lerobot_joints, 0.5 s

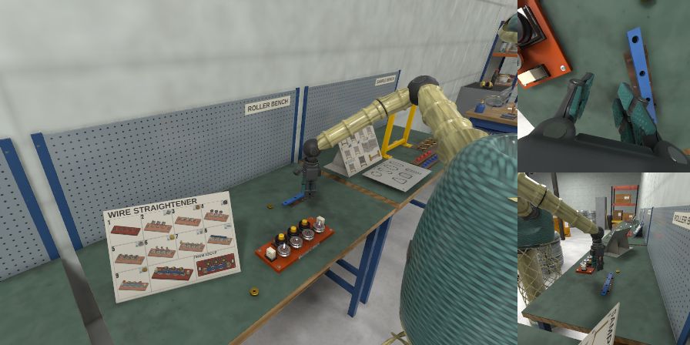R joints 137 67 15 111 -83 -57 -3, 604 -528 102, -1 0 -100, 53 -85 -1, 44. Torso joints 774. Base. Camera 290 603 808, 41 -79 -46, -88 -47 2
{"j1.pos": 137.4, "j2.pos": 67.0, "j3.pos": 14.8, "j4.pos": 110.5, "j5.pos": -82.6, "j6.pos": -57.2, "j7.pos": -2.6, "grip.pos": 39, "t1.pos": 774.2, "forward.pos": 0.0, "left.pos": 0.0, "turn_left.pos": 0.0}

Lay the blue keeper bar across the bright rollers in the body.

{"j1.pos": 129.5, "j2.pos": 65.8, "j3.pos": 20.4, "j4.pos": 97.9, "j5.pos": -77.4, "j6.pos": -56.8, "j7.pos": -46.9, "grip.pos": 39, "t1.pos": 773.5, "forward.pos": 0.1, "left.pos": 0.1, "turn_left.pos": 0.0}
